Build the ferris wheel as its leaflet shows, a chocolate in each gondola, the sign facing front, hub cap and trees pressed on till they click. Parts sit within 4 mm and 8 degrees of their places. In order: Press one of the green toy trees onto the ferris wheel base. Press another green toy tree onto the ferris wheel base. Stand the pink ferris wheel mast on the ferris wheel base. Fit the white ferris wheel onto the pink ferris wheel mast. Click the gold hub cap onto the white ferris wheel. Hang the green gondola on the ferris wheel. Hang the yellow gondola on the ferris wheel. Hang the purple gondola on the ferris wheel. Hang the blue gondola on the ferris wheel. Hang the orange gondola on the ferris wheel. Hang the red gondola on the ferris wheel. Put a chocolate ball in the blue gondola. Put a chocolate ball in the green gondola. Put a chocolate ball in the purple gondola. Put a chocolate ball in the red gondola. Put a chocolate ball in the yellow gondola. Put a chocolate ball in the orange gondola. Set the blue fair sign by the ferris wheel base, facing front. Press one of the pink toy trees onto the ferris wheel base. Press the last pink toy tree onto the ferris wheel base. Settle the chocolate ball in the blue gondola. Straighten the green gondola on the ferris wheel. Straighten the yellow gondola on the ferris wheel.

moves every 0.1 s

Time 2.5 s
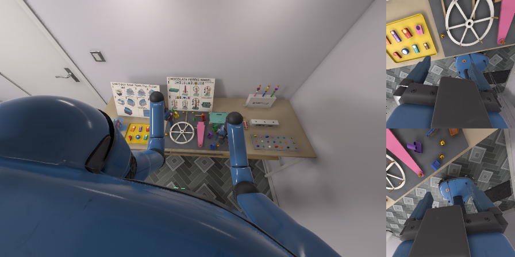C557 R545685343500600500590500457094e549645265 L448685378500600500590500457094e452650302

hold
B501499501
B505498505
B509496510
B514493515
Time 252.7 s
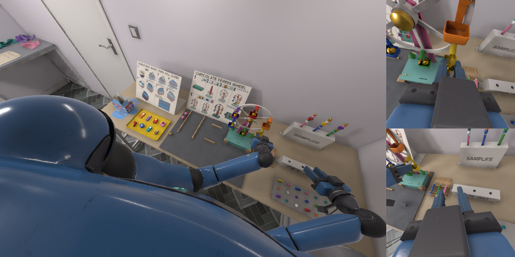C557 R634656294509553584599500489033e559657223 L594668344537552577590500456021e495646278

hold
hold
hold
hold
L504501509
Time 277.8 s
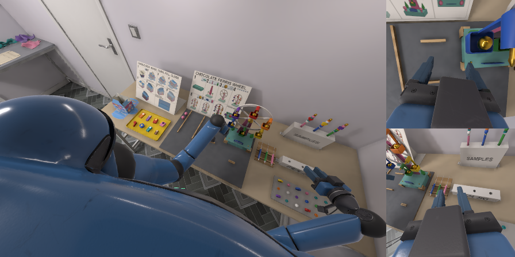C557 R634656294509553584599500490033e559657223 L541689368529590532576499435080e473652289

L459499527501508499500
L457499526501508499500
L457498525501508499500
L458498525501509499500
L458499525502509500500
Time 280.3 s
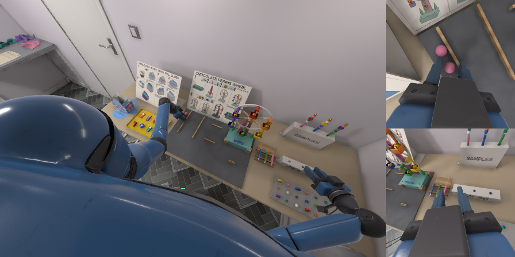C557 R634656294509553584599500489033e559657223 L478703406546587520539500408040e453643315

L500502500
hold
hold
hold
hold
L499502502500500501483
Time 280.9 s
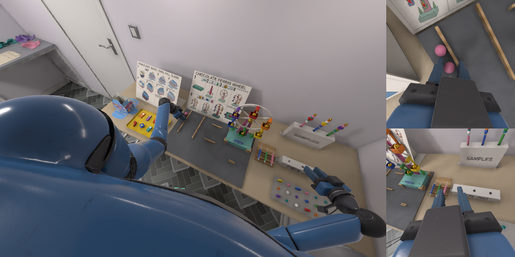C557 R634656294509553584599500489033e559657223 L479703406546587519539499408030e453643316

hold
L500501502
L500501501501500500500
L500498500501500500493
L500492500
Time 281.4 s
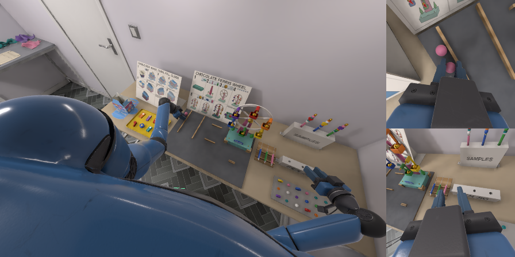C557 R634656294509553584599500489033e559657223 L478703406546587520539500408024e453643315

L500482499500500500504
L501474499
L501477499
L501489499
hold
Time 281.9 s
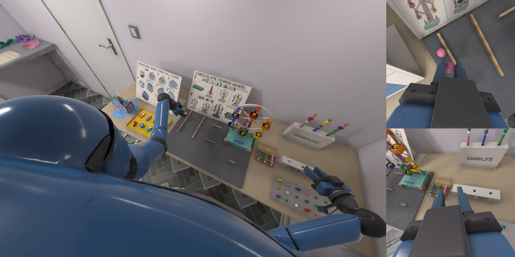C557 R634656294509553584599500489033e559657223 L479693406546587520539500408024e453644314

hold
hold
hold
hold
L518497489500495500500
L537495478501490501500
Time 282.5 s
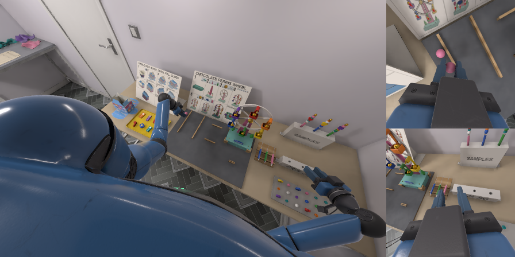C558 R634656294509553584599500489033e559657223 L482693404545587521542500409024e454645311

L545496473501489501500
L545496473501489500500
L544497475501489500500
L543497477501489500500
L543498478501490500500
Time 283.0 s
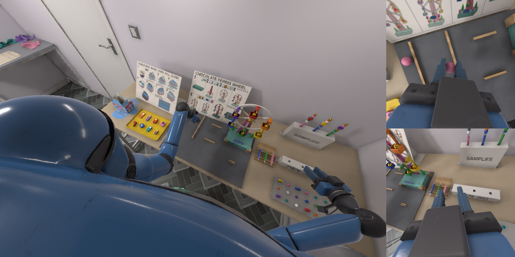C557 R634656294509553584599500489033e559657223 L506691390538587532561503421024e462652295

L544497478501490500500
L545496476501489500500
L545494473501489500500
L544495473501489501500
L542497474501489501500
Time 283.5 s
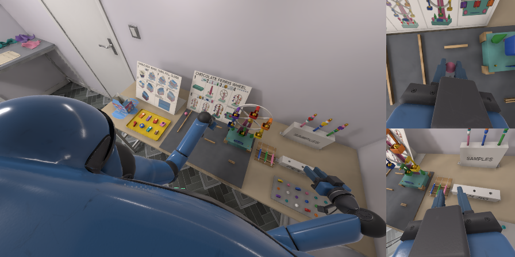C557 R634656294509553584599500489033e559657223 L531689376529586541576506436024e469653288

L542496474500489500500
L543495472500489500500
L544495472501490500500
L542499473501491500500
L529510482500493500500
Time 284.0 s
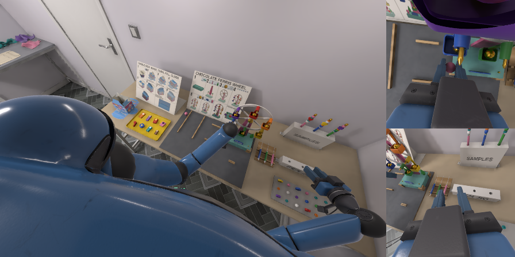C557 R634656294509553584599500489033e559657223 L555687361519586548588507452024e481651287

L513519492500496500500
L503514498
hold
hold
L499500500
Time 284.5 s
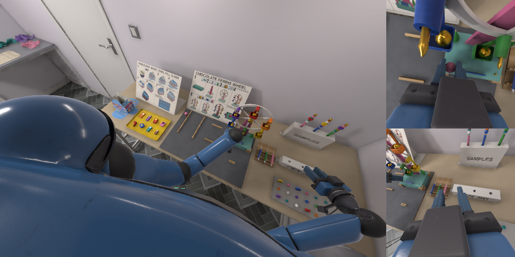C557 R634656294509553584599500489033e559657223 L559693359517586548589507456024e483650286

hold
hold
L500501501499500499500
L500502501
L500503500
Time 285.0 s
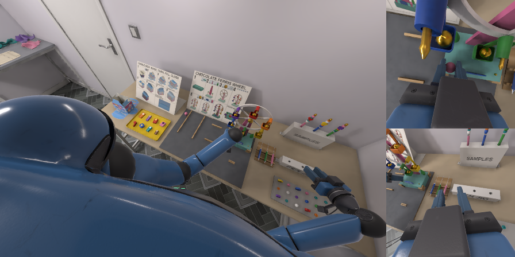C557 R634656294509553584599500489033e559657223 L559693359518586548589506456024e482650286

L500503500
L500503500
hold
hold
L500500500
hold
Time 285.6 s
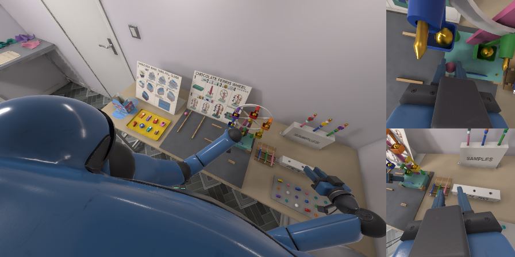C557 R634656294509553584599500489033e559657223 L559694359518586548589506455024e482650287

hold
L500501500
L500503500
L500503501
L500504501
hold
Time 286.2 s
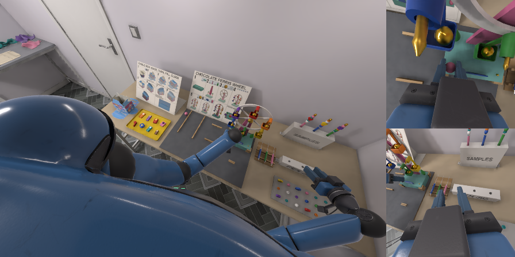C557 R634656294509553584599500489033e559657223 L559695360518586548589506456024e483650287

hold
L500502501
L500500501
hold
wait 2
L500500501500500500515
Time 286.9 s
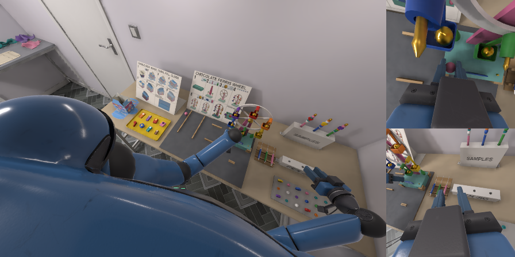C557 R634656294509553584599500489033e559657223 L559695360518586548589506455024e482650287

L500500501500500500514
hold
hold
hold
hold
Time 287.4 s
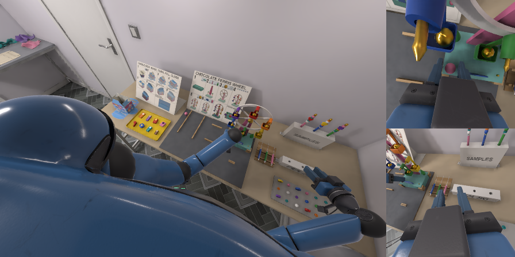C557 R634656294509553584599500489033e559657223 L559695360518586548589506456038e482650287

L498493496
L494482490500499500500
L484479493500494500500
L470485505500488500500
L462493514500484500500
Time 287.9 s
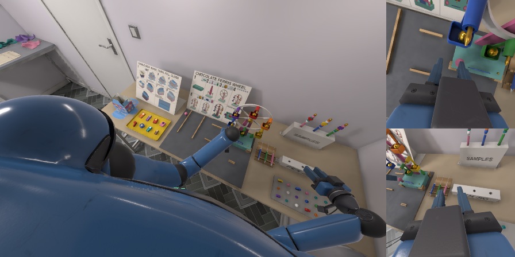C557 R634656294509553584599500489033e559657223 L549687359512586550594506467038e479652285

L462498517500483499500
L463501517500482499500
L461501517500482500500
L461500518500483500500
L462499519501483500500
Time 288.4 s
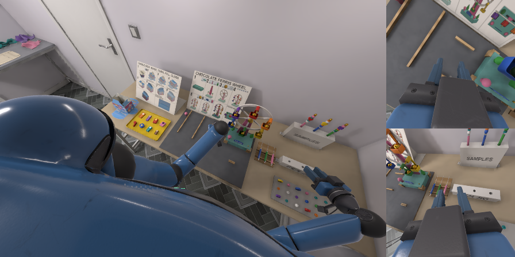C557 R634656294509553584599500489033e559657223 L528687369496586551600504500038e473653285

L463498521501482499500
L466499523500482499500
L467500526500482500500
L467500527500483500500
L467499529500483499500
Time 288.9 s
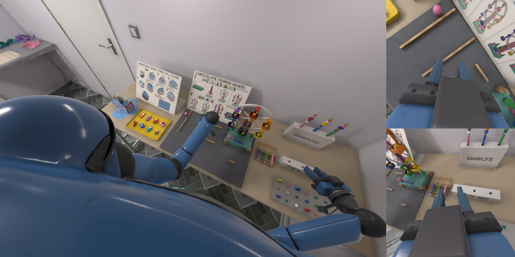C557 R634656294509553584599500489033e559657223 L508687383481586547594503534038e472652291

L469500531500483499500
L470500533500483500500
L472500535501483500500
L473500536501482499500
L474499536500482499500
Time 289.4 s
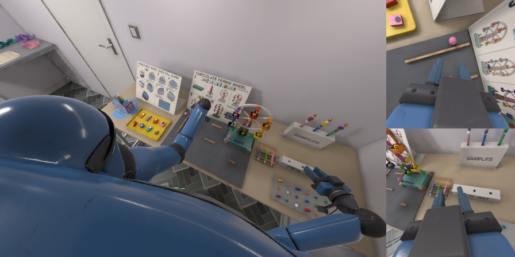C557 R634656294509553584599500489033e559657223 L492688402467586538577501564038e475645306

L474499535500483499500
L473499534500484499500
L477505527500487500500
L486516515501492500500
L494517506501497500500
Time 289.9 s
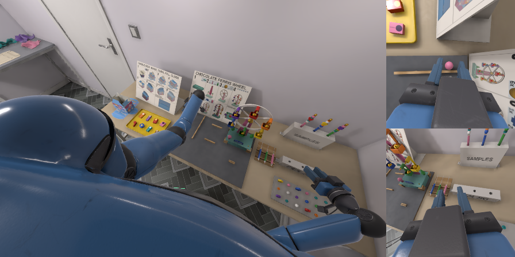C558 R634656294509553584599500489033e559657223 L480692416460587529560501580038e476634324

L499508501
L501501500500500499500
hold
hold
L500509500500500500504
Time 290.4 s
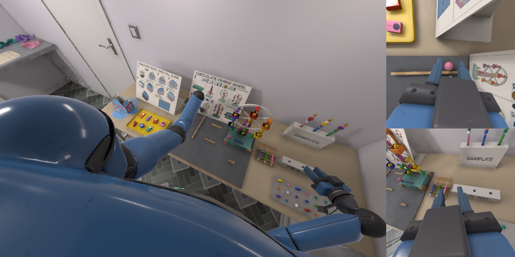C557 R634656294509553584599500489033e559657223 L480694416460587529559500580038e476633325

L500518500
L500519500
L500515501
L500511500
L501509500
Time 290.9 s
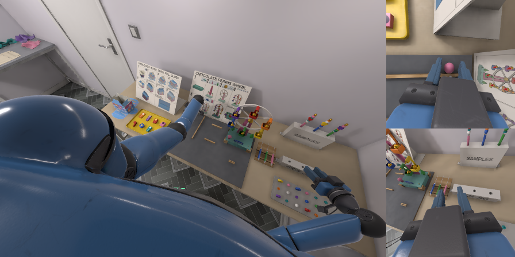C557 R634656294509553584599500489033e559657223 L480703416460587529559500580042e476631327

hold
L500501500
hold
hold
L500499500500500500477
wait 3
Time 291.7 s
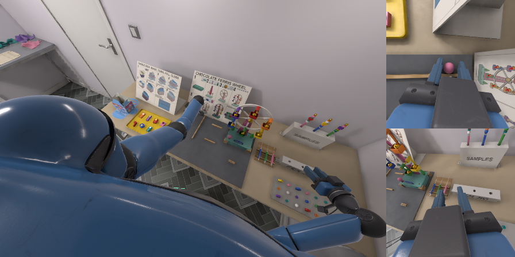C557 R634656294509553584599500489033e559657223 L481703417460587529559500580031e477630327

hold
hold
hold
L500494499500500500493
L500487499500500500504
L501479500
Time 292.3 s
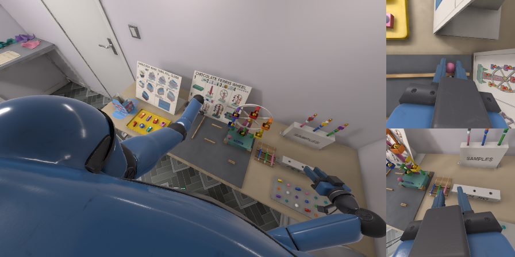C557 R634656294509553584599500489033e559657223 L481701416460587529559500580024e476631326

L501475500
L501484499
hold
hold
hold
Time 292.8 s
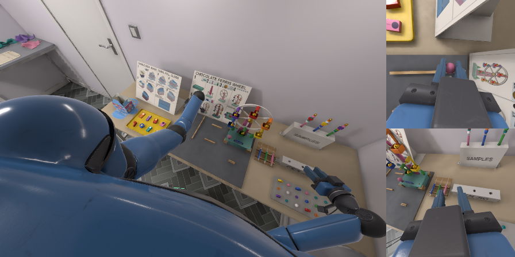C557 R634656294509553584599500489033e559657223 L481694416460587529559500580024e476632325

hold
hold
L510494483500507500500
L519489466501513500500
L524487460501516501500
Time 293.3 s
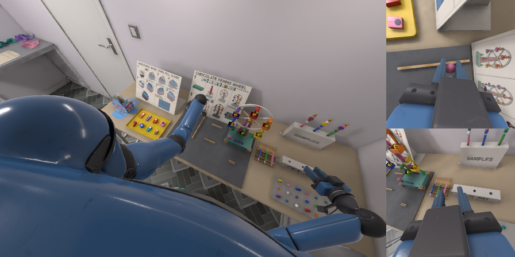C558 R634656294509553584599500489033e559657222 L487691407464587535569499572024e475640315

L527485461500517501500
L531488461500517500500
L534492462500516500500
L538494464500516501500
L542494466500515501500
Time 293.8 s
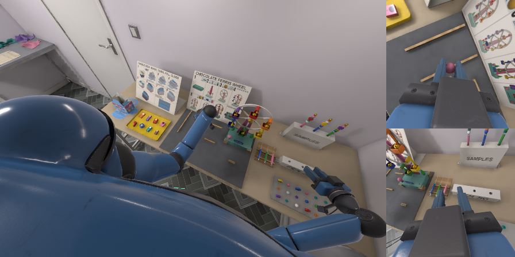C557 R634656294509553584599500489033e559657223 L506685386476586545588500547024e474649297

L545495468500514500500
L547498469500515500500
L546500469500515500500
L543501470499514499500
L544499470499514499500
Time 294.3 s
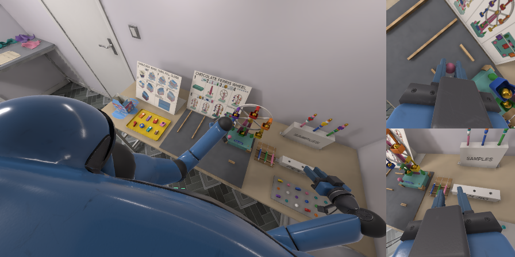C557 R634656294509553584599500489033e559657223 L531684369489586550598500521024e478651289

L546497470500514500500
L547496471500514500500
L547497471500515500500
L547499472500515500500
L547499474500516499500
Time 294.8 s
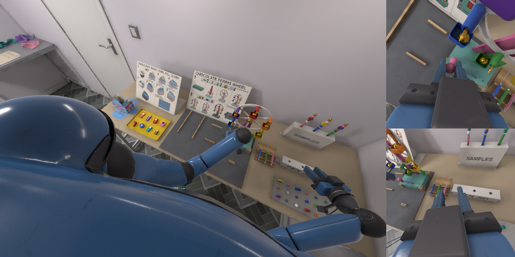C557 R634656294509553584599500489033e559657223 L558683354503586551600501493024e486649286

L548501478500517499500
L549502483500518500500
L550506488500519500500
L551509492500518499500
L539516495500514499500
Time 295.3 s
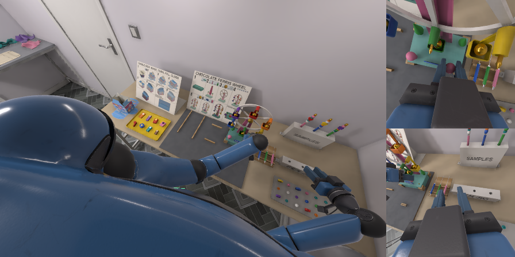C557 R634656294509553584599500489033e559657223 L585686346520585548592501460024e498643286

L521523497500508500500
L507519499
L501507500500501499500
hold
hold
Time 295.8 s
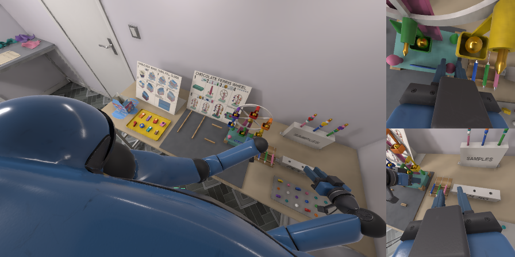C557 R634656294509553584599500489033e559657223 L589693345523585547589500455024e502641287

hold
hold
hold
L499500499
hold
L500500499
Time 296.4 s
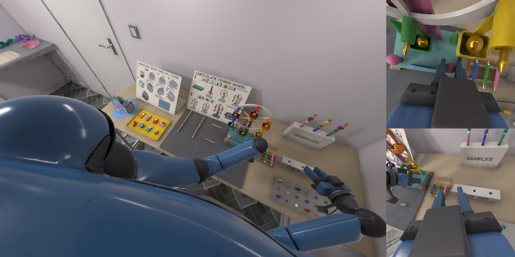C557 R634656294509553584599500489033e559657223 L588693345523585547590500455024e501641287

hold
hold
L500499499
L499499499
L499501499
L500503500
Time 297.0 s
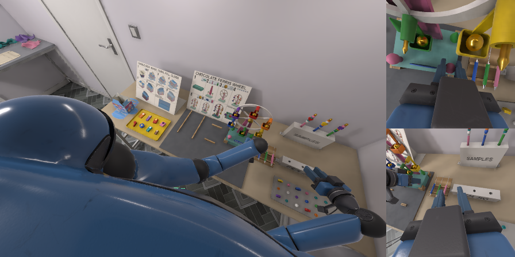C557 R634656294509553584599500489033e559657223 L588693345523585547590500456024e501641287

L500504500
L500504500
hold
hold
hold
L500501500
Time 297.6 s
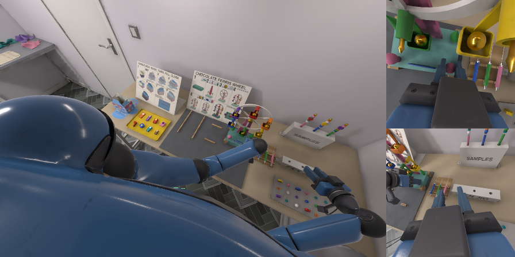C557 R634656294509553584599500489033e559657223 L588695345523585547590501455024e501641287

L500502501
L501503501
L501504501
L501505501
L501504501
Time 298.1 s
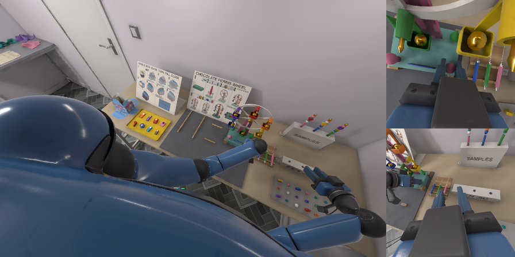C557 R634656294509553584599500489033e559657223 L589695345523585547590500456024e502641287

L500501501
L500499501
hold
L500498500
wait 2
L500500500
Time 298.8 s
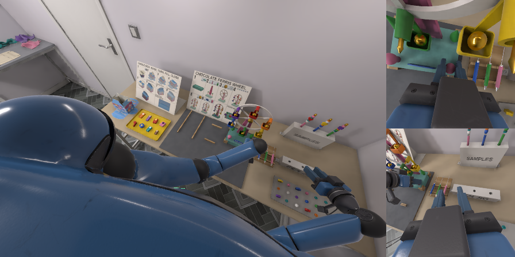C557 R634656294509553584599500489033e559657223 L588695345523585547590500455024e501641287

L500502501
L500504501
L500505501
hold
L500505501499500500500
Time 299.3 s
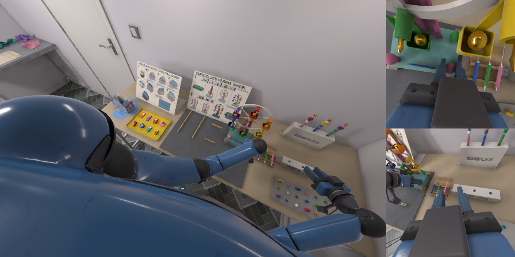C557 R634656294509553584599500489033e559657223 L589695345523585547590500456024e502641287

L500503500
L500500500
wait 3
L500500500500500500514
hold
hold
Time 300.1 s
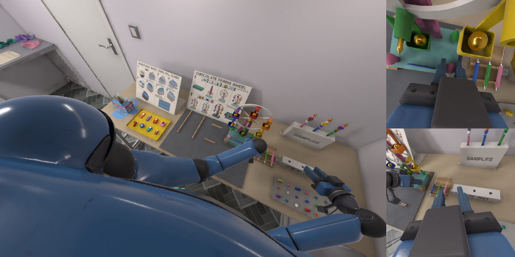C557 R634656294509553584599500489033e559657223 L589695345523586546590500456024e501641287

hold
hold
hold
L497493496
L492482491
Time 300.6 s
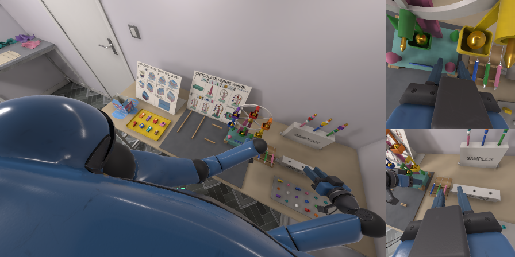C557 R634657294509553584599500489033e559657223 L588693344523586546590500456038e500641286

L481478492501502499500
L466480500503503498500
L456484509504504498500
L453485514504504497500
L452487516503504497500
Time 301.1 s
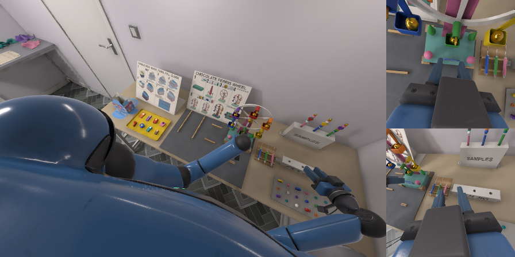C557 R634656294509553584599500490033e559657223 L567683346530582549586498449038e483651282

L452490516504504497500
L452491516504505497500
L452491515504505497500
L453490514504504497500
L454488515505504497500
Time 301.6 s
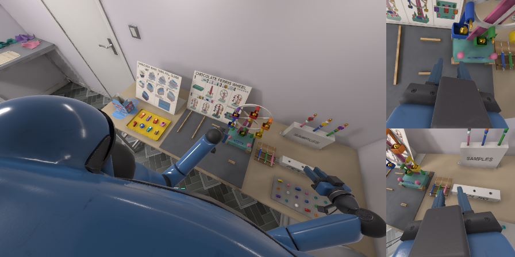C557 R634656294509553584599500490033e559657223 L541677355540576552581497441038e462656274

L454488516505504497500
L453489516504504497500
L453489515504504497500
L455488514504504497500
L455488514504505498500
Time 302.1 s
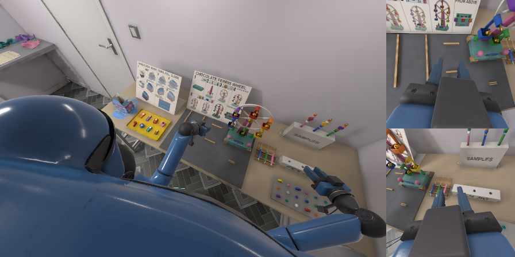C557 R634656294509553584599500490033e559657223 L515670363549569553575497434038e452657265

L454488514504505498500
L453487516504504497500
L453487517504504497500
L453488516504504497500
L451490516504504497500
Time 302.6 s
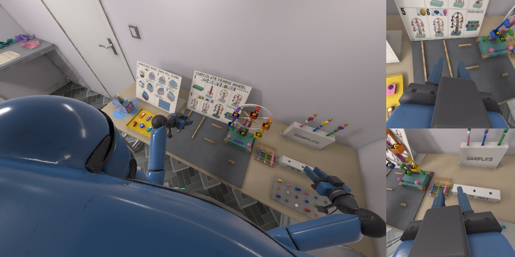C557 R634656294509553584599500489033e559657223 L488663371558561554569498427038e454657265

L451490515504504497500
L452488515504505497500
L453488515503505498500
L454488515503504498500
L464491512503503498500
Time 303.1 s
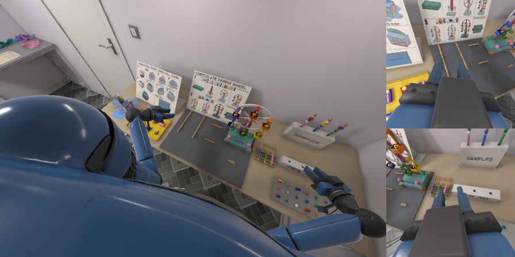C557 R634656294509553584599500490033e559657223 L462657379566554552562500422038e450656278

L483496505
L497499501
hold
hold
hold
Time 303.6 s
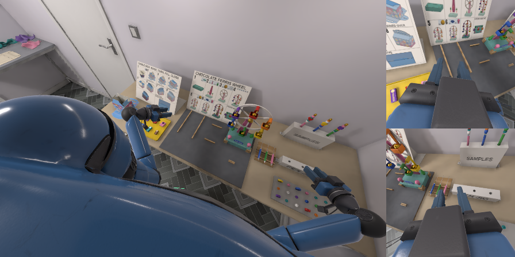C557 R634656294509553584599500489033e559657223 L459656380567553552562501421038e448656281

hold
L500501501
hold
hold
hold
